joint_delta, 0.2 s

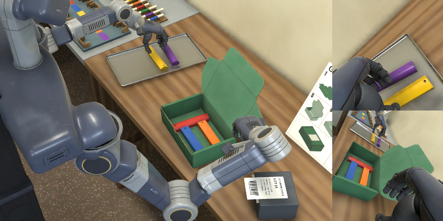R joints 29 42 -1 86 62 -116 -62, 492 -247 184, 10 24 -97, 36 90 26, 39, tips 15 20 124, 21 74 125, 4 74 126, -13 75 122, -27 77 110. L joints 62 60 -73 68 60 -54 -7, 605 395 63, 4 0 -100, -99 12 -4, 38, tips 15 -20 124, 21 -73 125, 4 -74 125, -13 -74 121, -27 -75 109. Torso joints 595. Base. Camera -173 -942 1259, 37 61 -70, 84 -54 -3

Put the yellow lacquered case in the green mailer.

R500500500500500500500499t500500500i500500500m500500500 L499493499492498508493499t500500500i500500500m500500500r500500500l500500500 B500500500
